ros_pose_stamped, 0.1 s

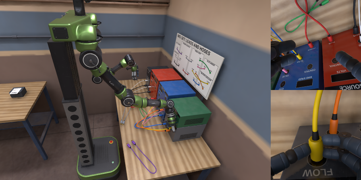R 650 -293 116, 13 1 -99, -3 100 0, 13, tips 0 -14 127, 12 16 130, -12 15 130. L 461 224 338, 24 -14 -96, 50 87 0, 60, tips 0 39 137, 12 -38 138, -12 -38 138. Base. Camera 151 -1020 1061, 20 80 -56, 98 -21 4
right_pose: {position: {x: 0.6498, y: -0.2926, z: 0.1158}, orientation: {x: -0.014, y: 0.998, z: 0.002, w: 0.067}}
right_gripper: {position: 0.0129}
right_thumb: {thumb_x: 0.0000, thumb_y: -0.0144, thumb_z: 0.1271}
right_index: {index_x: 0.0115, index_y: 0.0158, index_z: 0.1297}
right_middle: {middle_x: -0.0115, middle_y: 0.0153, middle_z: 0.1305}
left_pose: {position: {x: 0.4607, y: 0.2244, z: 0.3375}, orientation: {x: 0.256, y: 0.957, z: -0.037, w: 0.135}}
left_gripper: {position: 0.0601}
left_thumb: {thumb_x: 0.0000, thumb_y: 0.0391, thumb_z: 0.1370}
left_index: {index_x: 0.0115, index_y: -0.0381, index_z: 0.1382}
left_middle: {middle_x: -0.0115, middle_y: -0.0381, middle_z: 0.1384}
base: {forward: 0.0000, left: 0.0000, turn_left: 0.000}

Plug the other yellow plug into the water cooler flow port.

right_pose: {position: {x: 0.6567, y: -0.2922, z: 0.1182}, orientation: {x: -0.015, y: 0.997, z: 0.002, w: 0.069}}
right_gripper: {position: 0.0005}
right_thumb: {thumb_x: 0.0000, thumb_y: -0.0006, thumb_z: 0.1184}
right_index: {index_x: 0.0115, index_y: 0.0025, index_z: 0.1227}
right_middle: {middle_x: -0.0115, middle_y: 0.0041, middle_z: 0.1251}
left_pose: {position: {x: 0.4615, y: 0.2244, z: 0.3371}, orientation: {x: 0.256, y: 0.957, z: -0.037, w: 0.135}}
left_gripper: {position: 0.0599}
left_thumb: {thumb_x: 0.0000, thumb_y: 0.0384, thumb_z: 0.1366}
left_index: {index_x: 0.0115, index_y: -0.0375, index_z: 0.1378}
left_middle: {middle_x: -0.0115, middle_y: -0.0374, middle_z: 0.1380}
base: {forward: 0.0001, left: 0.0000, turn_left: 0.000}
